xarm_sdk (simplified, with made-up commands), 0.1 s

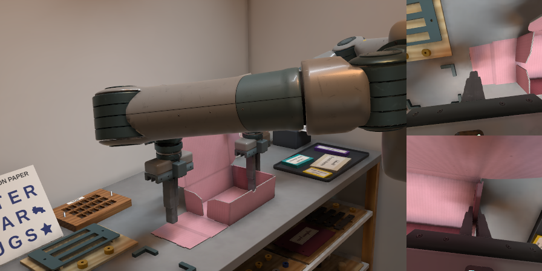R 652 -176 22, 0 -1 -100, 6 -100 1, 9. L 625 200 68, -1 3 -100, 6 -100 -3, 0. Base. Camera -241 964 646, 66 -69 -30, -73 -69 -4
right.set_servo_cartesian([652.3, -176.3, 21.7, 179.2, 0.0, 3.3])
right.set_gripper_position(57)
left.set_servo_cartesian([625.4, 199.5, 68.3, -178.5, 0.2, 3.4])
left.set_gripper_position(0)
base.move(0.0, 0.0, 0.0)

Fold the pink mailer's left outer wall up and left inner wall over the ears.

right.set_servo_cartesian([652.4, -176.4, 20.4, 177.9, 0.0, 3.1])
right.set_gripper_position(27)
left.set_servo_cartesian([625.5, 224.2, 41.8, -178.3, 0.1, 3.4])
base.move(0.0, 0.1, 0.0)
